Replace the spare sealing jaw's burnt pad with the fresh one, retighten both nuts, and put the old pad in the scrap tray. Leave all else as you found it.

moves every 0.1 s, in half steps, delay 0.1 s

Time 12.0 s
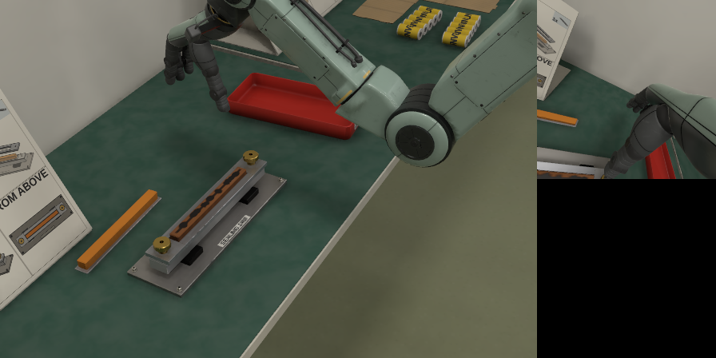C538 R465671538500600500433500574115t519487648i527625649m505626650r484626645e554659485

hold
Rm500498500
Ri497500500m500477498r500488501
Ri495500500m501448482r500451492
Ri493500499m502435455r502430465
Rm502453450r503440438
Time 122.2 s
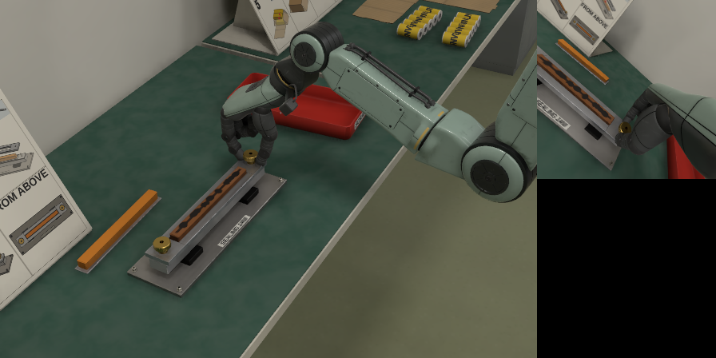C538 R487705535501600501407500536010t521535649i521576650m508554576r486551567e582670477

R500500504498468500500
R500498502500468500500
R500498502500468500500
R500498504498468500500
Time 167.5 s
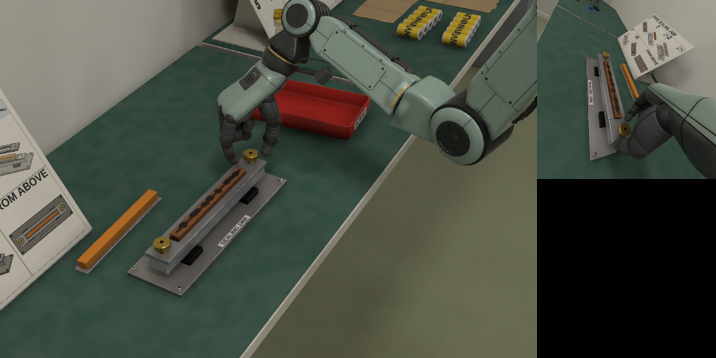C538 R487704535501600500403501475024t519526649i519587650m508552589r487548580e574665489

R500500500502558500500
R498500500502558500500
R500500500502558500500
R500500500502558500500
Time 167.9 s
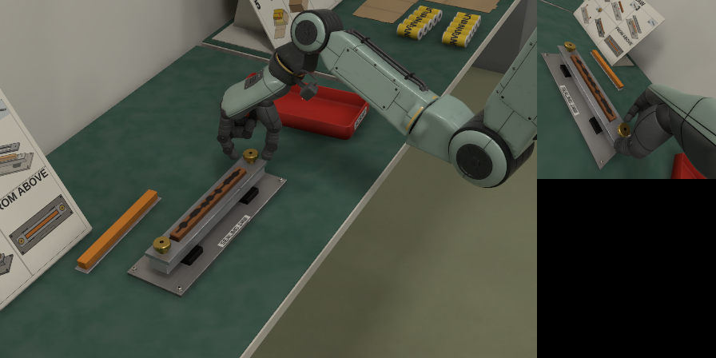C538 R487704535501600500402501519024t519526649i519586650m508552589r487548580e580669480

R500500500502558500500
R500500498502558500500
R500500498502558500500
R500502498502558500500
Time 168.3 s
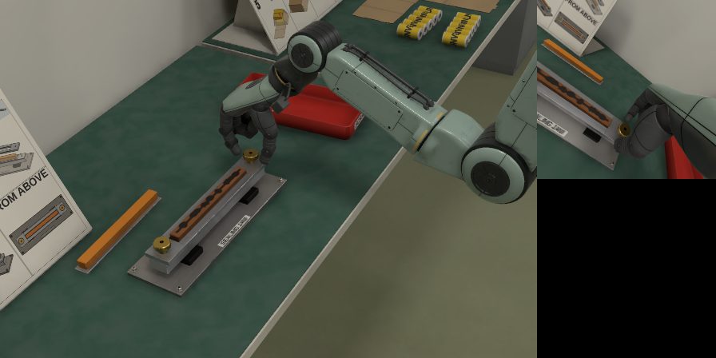C538 R487704535501600500420501560024t519526649i519586650m508552589r487548580e582670474

R500502500502558500500
R500502500500558498500
R498502500500558498500
R498502502502556500500
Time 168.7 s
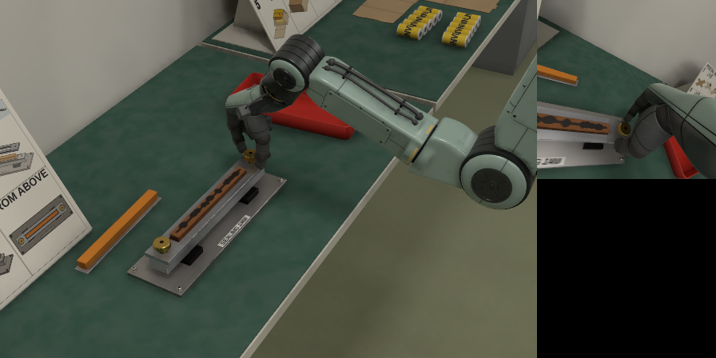C538 R487704535500600500454500589024t519526649i519586650m508552589r487548580e578670473

R498502500500550498500
R498502498500540498500
R500500500500530498500
R502500500500522500500
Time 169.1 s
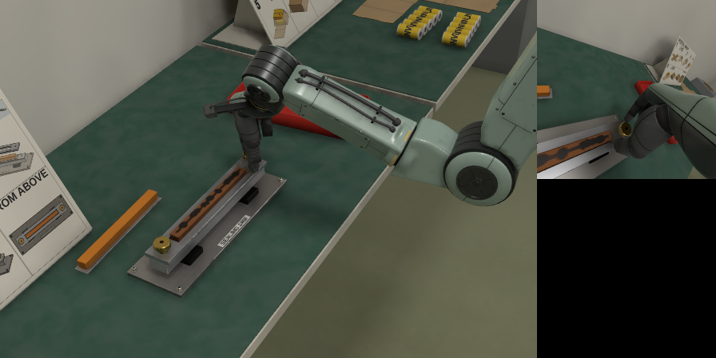C538 R487704535501600500485500599024t519526649i519586650m508552589r487548580e573668473

R500500500500512500500
hold
hold
hold
Rt500503500i500497500
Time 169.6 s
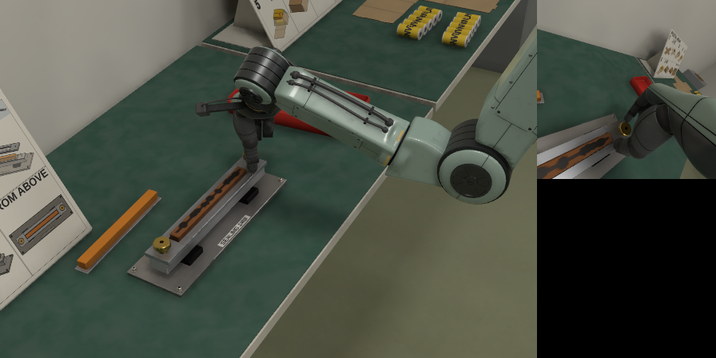C538 R487704535501600500490500599024t519526649i519586650m508552589r487548580e571667473

Rt500505499i500496500r500500499
Rt500502500i500499500r500501500
Rt500504500i500497500r500501500
Rt500506500i501495500r500500501
Rt500510500i501491500
